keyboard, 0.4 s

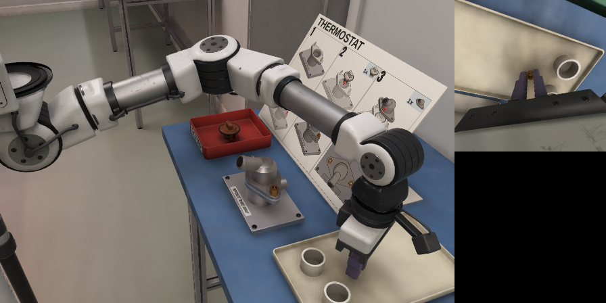R 215 540 429, 0 100 0, -65 0 -76, 14. Camera 568, 0 58 81, 100 0 0

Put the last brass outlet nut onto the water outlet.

> r27 w1 q3 x14
